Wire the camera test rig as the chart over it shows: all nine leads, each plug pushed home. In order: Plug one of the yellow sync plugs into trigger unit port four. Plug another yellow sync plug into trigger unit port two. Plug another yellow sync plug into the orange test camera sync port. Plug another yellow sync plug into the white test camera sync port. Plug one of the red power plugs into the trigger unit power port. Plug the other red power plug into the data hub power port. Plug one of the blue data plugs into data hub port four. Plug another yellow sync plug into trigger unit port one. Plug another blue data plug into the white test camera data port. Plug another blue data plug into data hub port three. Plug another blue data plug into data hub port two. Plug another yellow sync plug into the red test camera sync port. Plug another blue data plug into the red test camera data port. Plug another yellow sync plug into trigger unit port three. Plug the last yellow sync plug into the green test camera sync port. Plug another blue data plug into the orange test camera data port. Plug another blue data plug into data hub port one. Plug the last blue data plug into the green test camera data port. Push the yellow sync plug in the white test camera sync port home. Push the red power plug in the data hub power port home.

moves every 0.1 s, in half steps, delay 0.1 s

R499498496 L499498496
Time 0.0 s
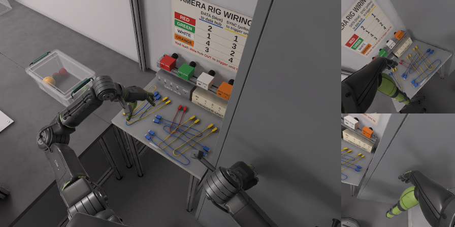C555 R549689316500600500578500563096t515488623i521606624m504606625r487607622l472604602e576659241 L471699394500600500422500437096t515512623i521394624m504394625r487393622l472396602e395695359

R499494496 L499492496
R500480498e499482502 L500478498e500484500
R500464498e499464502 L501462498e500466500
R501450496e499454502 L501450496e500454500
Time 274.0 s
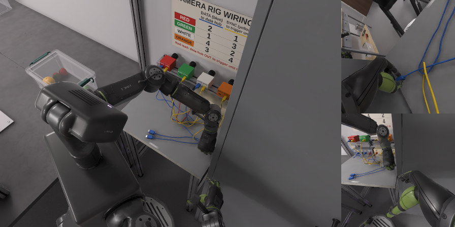C555 R529741327455578544571500570096t515488623i521606624m504606625r487607622l472604602e534678216 L545767385535593509555472579000t515464624i516443625m507456568r490460561l479460555e482681419

L486500480497468492500i501509497m500500497r500499498l500499498e489484515
L486498483497468492500e494480512
L486498483499468491500
L484502487498470494500m500499498r500499498l500499499
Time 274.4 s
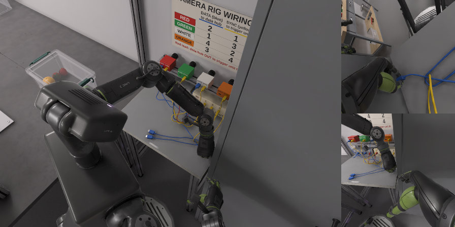C555 R529741327456578544571500570096t515488623i521606624m504606625r487607622l472604602e534678217 L544767380537591517530471591000t515465624i516443625m507456564r490459558l479460552e479677423

L487504495498476494500
L489508505499486496500
L491510511499494498500r499499499l500499499
L492510513500498500500
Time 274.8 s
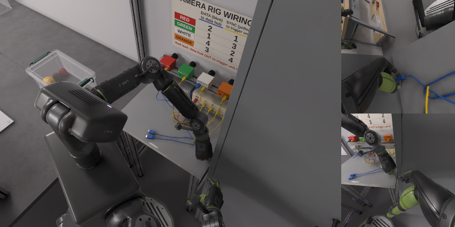C555 R529741327456578544571500570096t515488623i521606624m504606625r487607622l472604602e534678216 L541768379537590523513470595000t515465624i516443625m507455562r490458556l478459551e478674424

L495508511
hold
hold
Lt503488496i502511496
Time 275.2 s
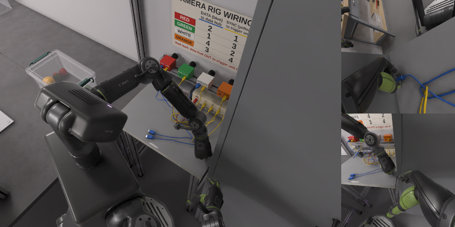C555 R529741327456578544571500570096t515488623i521606624m504606625r487607622l472604602e534678216 L541770381537590523512470595000t515465624i516443625m507455562r490457555l478458551e477675425

Lt503486495i502514495
Lt503483494i503516493
Lt503481493i503518492
Lt504479492i504520491
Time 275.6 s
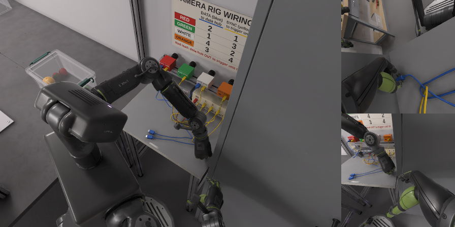C555 R529741327456578544571500570096t515488623i521606624m504606625r487607622l472604602e534678216 L541770381537590523512470595000t515464624i516444625m507455562r490457555l478458551e477675425

Lt504478490i504521490
hold
Lt504478491
Lt504479492
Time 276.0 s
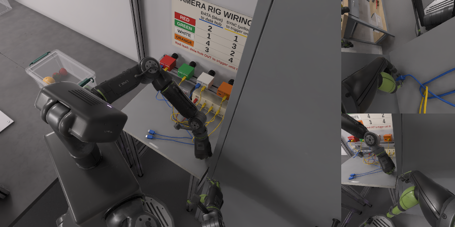C555 R529741327456578544571500570096t515488623i521606624m504606625r487607622l472604602e534678216 L541770381537590523512470595000t515464623i517444625m507455562r490457555l478458551e477675425

Lt504480492i503520491
Lt503484494i502516493
L497500502t501494498i501505498
Lt500501500i501499500
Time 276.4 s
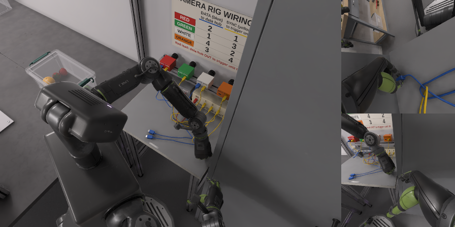C555 R529741327456578544571500570096t515488623i521606624m504606625r487607622l472604602e534678216 L541770381537590523512470595000t515464623i516444625m507455562r490457555l478458551e477675425

L498500501t500503500i500497500
Lt501505500i500495500
Lt501506500i499492500m500501505r500501504l501502503
Lt500506501i498490501m500501504l501503505
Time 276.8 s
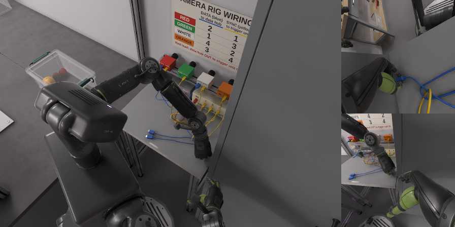C555 R529741327456578544571500570096t515488623i521606624m504606625r487607622l472604602e534678217 L541770381537590523512470595004t515468624i517442624m507455562r490457555l478458551e477675425

Lt500504501i498489502m500501507r500502507l500501503
Lt500501501i498489502r500501504l501502503
L497500492i498489502r500500502l501501504
L496502483m499500502r500500502
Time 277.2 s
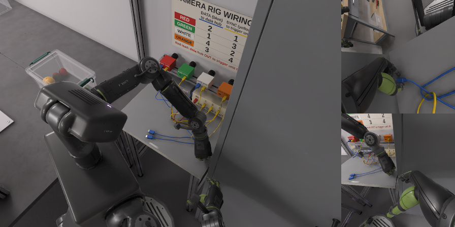C555 R529741327456578544571500570096t515488623i521606624m504606625r487607622l472604602e534678216 L541770381537590524512470595011t515473624i516438624m507457568r490459561l478460555e477675425

L495502479i498490502m499500502r500500502
L493500480499500498500m500500502r500500502
L494494485493504493500i498489502m500500502r500500502l500500501e493504507
L495490493485508489500m500500502e471520525
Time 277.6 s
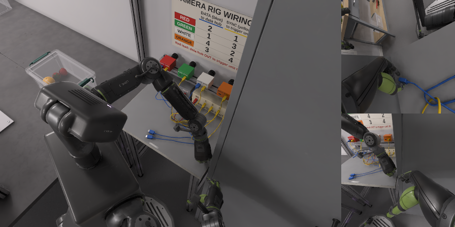C555 R529741327456578544571500570096t515488623i521606624m504606625r487607622l472604602e534678216 L540770378538590523511471595012t515473625i515435625m506457571r490459564l479461559e478674424

L495484503479512483500m500500502e449542538
L495480511473512480500i501503500e438548541
L495482511472512478500i501507499e432558535
L496484508473512480500i501508499e437564525
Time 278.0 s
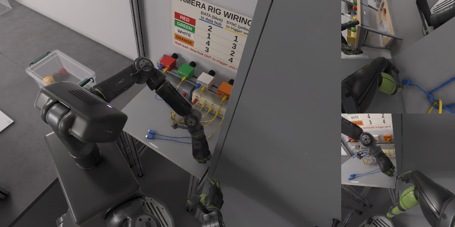C555 R529741327456578544571500570096t515488623i521606624m504606625r487607622l472604602e534678217 L540767377549587507516484597017t515473625i514426626m506457574r490459566l479461559e469681431

L496486508475510481500e447558515
L497488507480506485500e457546508
L498492504489504491500e477528502
hold
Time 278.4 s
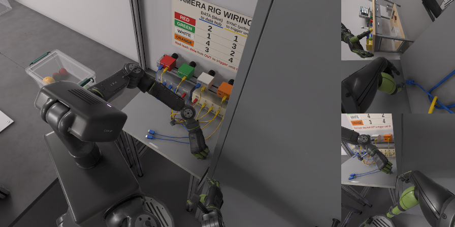C555 R529741327456578544571500570096t515488623i521606624m504606625r487607622l472604602e534678216 L540764378559580489521498598013t515473625i515433626m507457574r490459566l479461559e457693435

hold
hold
L497502507500510500500
L496504515501520502500
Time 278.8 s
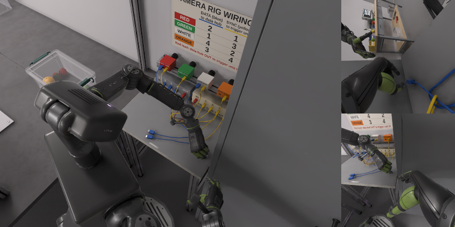C555 R529741327456578544571500570096t515488623i521606624m504606625r487607622l472604602e534678217 L540763378561578486523500597013t515473625i515433626m507457574r490459566l479461559e456694435

L497508519502528503500
L498508518501532504500
L497514517501526504500
L499516513501516502500
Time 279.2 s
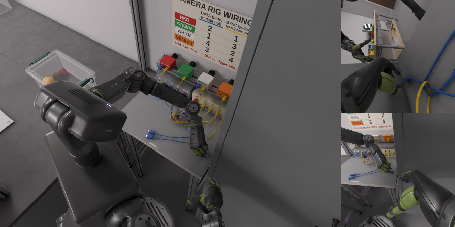C555 R529741327456578544571500570096t515488623i521606624m504606625r487607622l472604602e534678217 L540765381555579475541500591013t515473625i515433626m507457574r490459566l479461559e460697432

L502514510501508502500
L505508511
L509500513
L510496515
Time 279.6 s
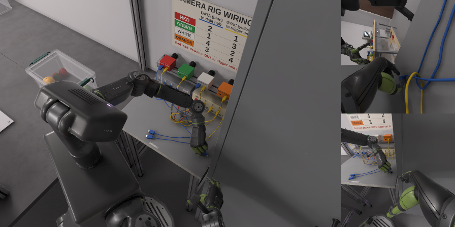C555 R529741327456578544571500570096t515488623i521606624m504606625r487607622l472604602e534678217 L540769384552580471548501588013t515473625i515433626m507457574r490459566l479461559e463699429

L507492510
L501486504e505488504
L497480500
L493478497
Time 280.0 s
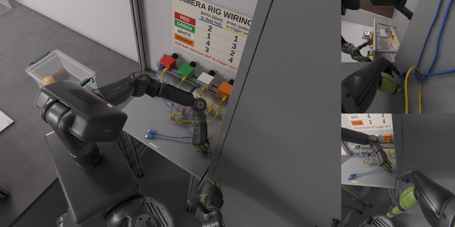C555 R529741327455578544571500570096t515488623i521606624m504606625r487607622l472604602e534678217 L542767386552580471548501588013t515473625i515433626m507457574r490459566l479461559e464698429

L493486497
hold
L497498500
hold
L496498498500502500500
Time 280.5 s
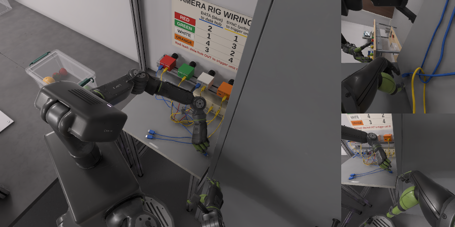C555 R529741327456578544571500570096t515488623i521606624m504606625r487607622l472604602e534678216 L542765385552580471548500588013t515473625i515433626m507457574r490459566l479461559e464696430

L490502497501508502500
L484508494502514503500
L487514495501510502500
L493518497
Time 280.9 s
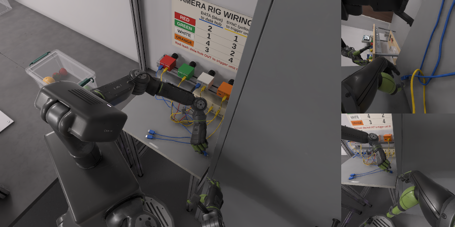C555 R529741327456578544571500570096t515488623i521606624m504606625r487607622l472604602e534678216 L540766384549581469554500584013t515473625i515433626m507457574r490459566l479461559e465696429

L502512503
L509504509
L512500514
L515498514
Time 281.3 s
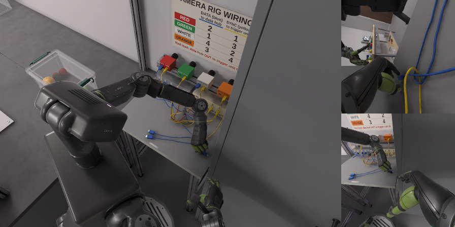C555 R529741327456578544571500570096t515488623i521606624m504606625r487607622l472604602e534678216 L541769385549581468554500584013t515473625i515433626m507457574r490459566l479461559e466698427

L514496512
L511496512
L506496508
L501494502
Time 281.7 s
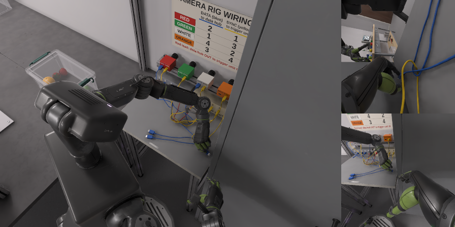C555 R529741327456578544571500570096t515488623i521606624m504606625r487607622l472604602e534678216 L544768388549581468554501584013t515473625i515433626m507457574r490459566l479461559e469699425

L491490494e496488508
L482488488
L484490491
hold
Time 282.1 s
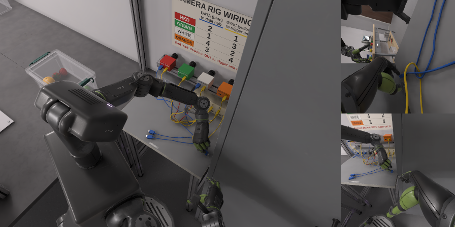C555 R529741327456578544571500570096t515488623i521606624m504606625r487607622l472604602e534678216 L542767386549581468554500584013t515473625i515433626m507457574r490459566l479461559e468697427

hold
hold
L496498488
L494500477
L491506480
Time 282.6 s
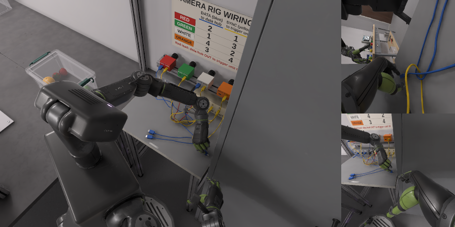C555 R529741327455578544571500570096t515488623i521606624m504606625r487607622l472604602e534678217 L542767385549581468554500584013t515473625i515433626m507457574r490459566l479461559e467697427

L490510490
L487508492
L483504490
L480502489
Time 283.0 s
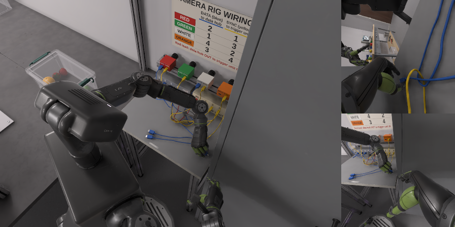C555 R529741327456578544571500570096t515488623i521606624m504606625r487607622l472604602e534678217 L541768382549581468554500584013t515473625i515433626m507457574r490459566l479461559e466698427

L479500488
L481498487
L482494485
L487494492
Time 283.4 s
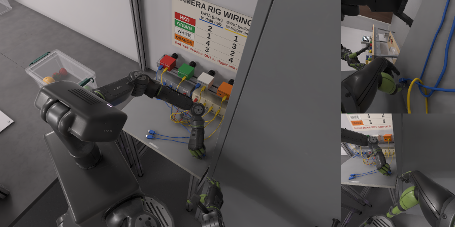C555 R529741327456578544571500570096t515488623i521606624m504606625r487607622l472604602e534678217 L537769379549581468554500584013t515473625i515433626m507457574r490459566l479461559e463698429

L494494499
L498488501
L501482502e507486503
L510482508
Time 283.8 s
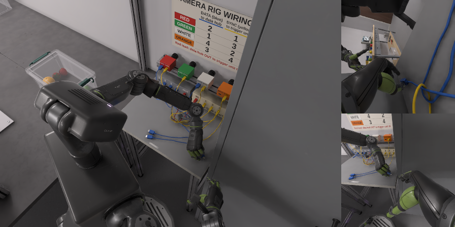C555 R529741327456578544571500570096t515488623i521606624m504606625r487607622l472604602e534678217 L536768378549581468554500584013t515473625i515433626m507457574r490459566l479461559e462698430

L515484511
L509490509
L501496504
hold
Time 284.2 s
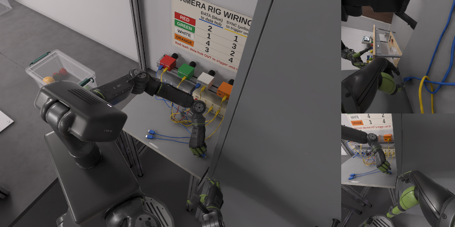C555 R529741327456578544571500570096t515488623i521606624m504606625r487607622l472604602e534678217 L538765380549581468554500584013t515473625i515433626m507457574r490459566l479461559e464696430

hold
L494502499510510490500
L489504498520520483500
L486504498522522482500
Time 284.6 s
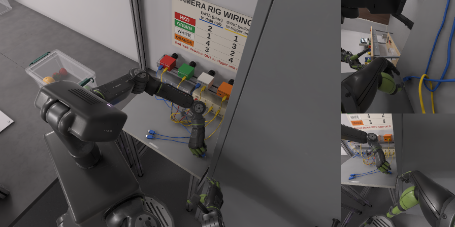C555 R529741327455578544571500570096t515488623i521606624m504606625r487607622l472604602e534678217 L538765380551581470558494581013t515473625i515433626m507457574r490459566l479461559e464695430

L487506499522520482500t500499500i500502500
L487506499522520480500t500493498i501507498
L487506499521520481500t500497500i500503500e500482507
L492508499519512485500t500492498i501507498m500500499r500500499l500499499e503482505
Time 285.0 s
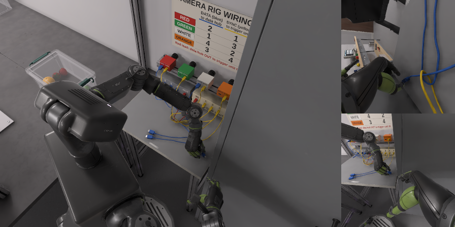C555 R529741327455578544571500570096t515488623i521606624m504606625r487607622l472604602e534678217 L536767379558577475568472568007t515469624i516437625m507457574r490459566l479461559e463692432

L496512501515504487500t501487496i502513496m500500497r500500497l501500498e500492503
L497510500t500502501i500499501m500500501r500500501l500500501e500498500
L497506500t500506502i499494502
L497504500500500500500t501508502r500500502l500500501
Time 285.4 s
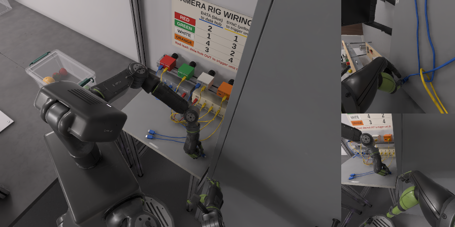C555 R529741327456578544571500570096t515488623i521606624m504606625r487607622l472604602e534678217 L535769380563575479567461563000t514465623i516442624m507457573r490460565l479461559e463690433

Lt502505501
hold
hold
hold
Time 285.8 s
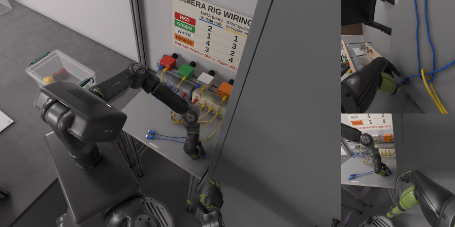C555 R529741327456578544571500570096t515488623i521606624m504606625r487607622l472604602e534678217 L535769379563575479567460562009t514471625i515437625m507457575r490460566l478461559e463690432

Lt503500500
hold
L500500503t503499500
L503500505500500500500i500501500
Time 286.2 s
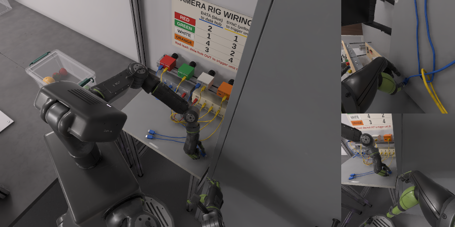C555 R529741327456578544571500570096t515488623i521606624m504606625r487607622l472604602e534678217 L535769379563575479567460562010t514472625i515437625m507457575r490460566l478461559e463690432

L507502507503500498500t501495499i500504499m500500499
L507502507505500494500t501491498i501507498m500500497r500500498l501499498
L506502508504500495500r500500497
L506502508500500500500m500500497r500500497l500500498
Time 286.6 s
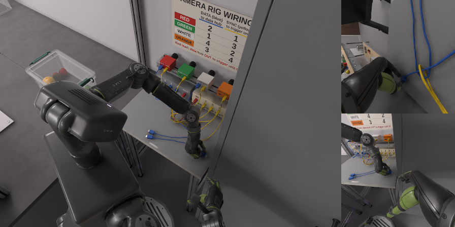C555 R529741327456578544571500570096t515488623i521606624m504606625r487607622l472604602e534678217 L537769381565573481566457561005t514469624i516441624m507457573r490460566l479461559e464690432

L507504510493498507500l500500498
L507504510485498518500
L506504508486500515500t502495499i500503500m500500499r500499499
L503504505493500507500t503494499i501504499m500500498r500499499
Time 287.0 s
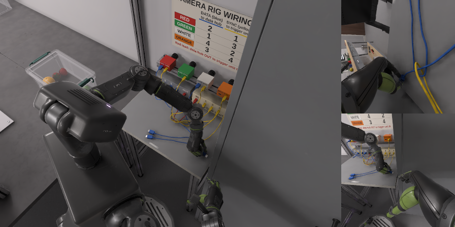C555 R528741327456578544571500570096t515488623i521606624m504606625r487607622l472604602e534678217 L539769382560576477569466564001t513465623i516443624m507457571r490460563l479460556e465692431

Lt503493498i501506498r500499498l500500499
Lt502492498i501508498m500500498
Lt502490497i501509497r500500498l500499499
Lt503490497i502510497m500499498l500499498
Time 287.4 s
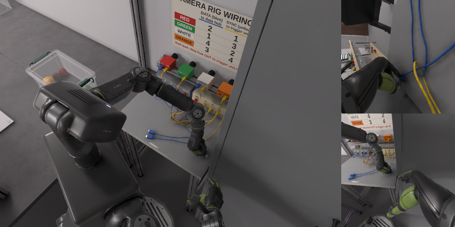C555 R529741327456578544571500570096t515488623i521606624m504606625r487607622l472604602e534678217 L539769383559577475569468564000t513465623i516443624m507456569r490459561l478460555e466693430

Lt503489497m500500498r500500498
Lt502495499i501505499m500500499r500499500l501500500
L500508503502500496500t500501500i499500500m500501501r500500501l500501501
L498510501507500493500i499500500
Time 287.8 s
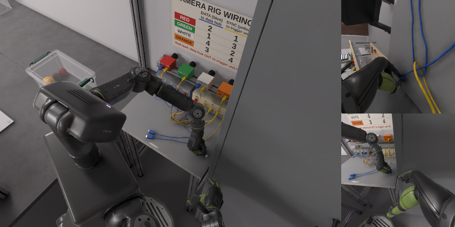C555 R528741327456578544571500570096t515488623i521606624m504606625r487607622l472604602e534678217 L539769382559577475569468564000t513464623i516443624m507456567r490458559l478459554e466692430

L498510501509498491500
L502508503507498493500
L503508505t501499500
L503508505503500498500
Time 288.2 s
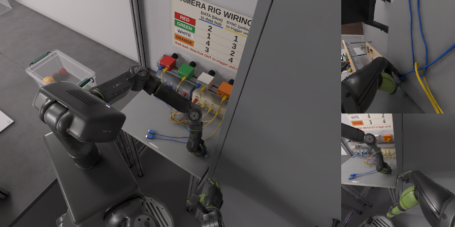C555 R528741327456578544571500570096t515488623i521606624m504606625r487607622l472604602e534678217 L539770382563575479567461563001t512466623i516442624m507457568r490459561l478460555e465692431

Lt501498500i500501500
hold
Lt502498500
hold
L505506507493498507500
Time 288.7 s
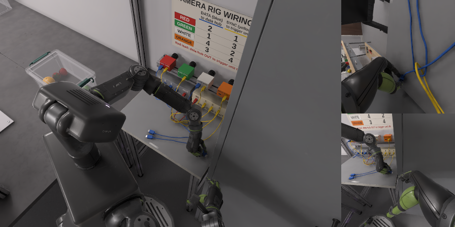C555 R528741327456578544571500570096t515488623i521606624m504606625r487607622l472604602e534678217 L539770382563575479567460562001t512466623i516442624m507457568r490459561l478460555e465691431

L505506507484498519500
L503504505480500524500t502498499e523516477
L501502504477500523500t503499499i500499499
L497500500480500521500t503501499i500497499
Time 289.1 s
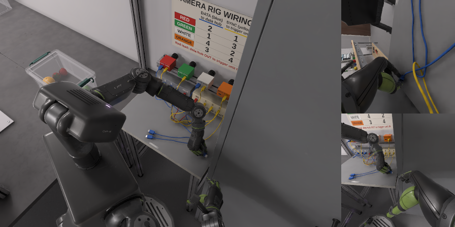C555 R528741327456578544571500570096t515488623i521606624m504606625r487607622l472604602e534678217 L539770382555579472571474566001t512466623i516442624m507457568r490459561l478460555e467694428

L492500496486500515500
L491498494491500509500t503500500
Li500499501
hold
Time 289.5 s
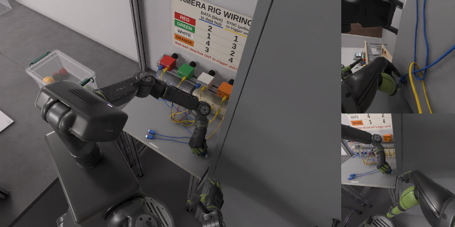C555 R529741327455578544571500570096t515488623i521606624m504606625r487607622l472604602e534678217 L539770382546581463573489568006t512470623i516440623m507457568r490459561l478460555e470696425

hold
Lt503497500
Lt503496500
L494504499503500498500
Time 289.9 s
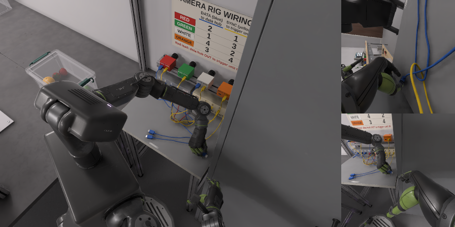C555 R529741327456578544571500570096t515488623i521606624m504606625r487607622l472604602e534678217 L538769382546581463573489568007t513470623i516439624m507457568r490459561l478460555e470696425

L493506497509500491500t503495499
L492508496512500486500
L492508496516500484500t504494499e487488516
L490506497511500488500e494490512
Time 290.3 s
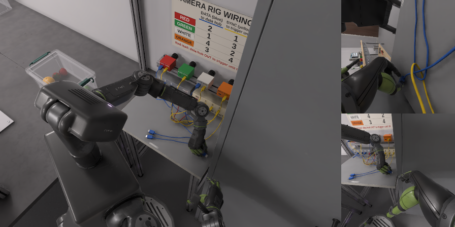C555 R529741327456578544571500570096t515488623i521606624m504606625r487607622l472604602e534678217 L539770382551580468572481567008t512471624i516439624m507457568r490459561l478460555e468695427

Lt504493498
L494504499t504492498
Li499500500
Lt504492498
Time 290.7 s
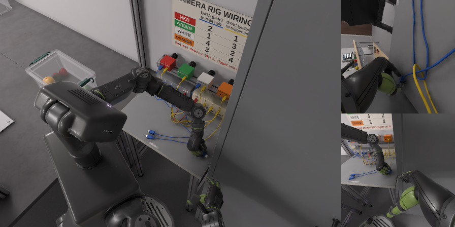C555 R529741327456578544571500570096t515488623i521606624m504606625r487607622l472604602e534678216 L538770382556578472570473566007t513470623i516440624m507457568r490459561l478460555e466693429

hold
Lt505492498
Lt505492498
hold
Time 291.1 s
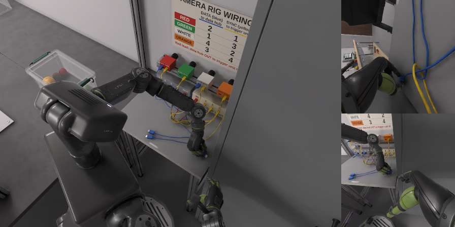C555 R529741327456578544571500570096t515488623i521606624m504606625r487607622l472604602e534678217 L538770382556578472570473566006t512469623i516439624m507457568r490459561l478460555e466693429

Lt505492499
Lt505492499
L493506500498500504500t504498500i500499500m499500506r500501505l501500505
L493506500496502508500t503494499i500504499m499500504r500501504l501500503
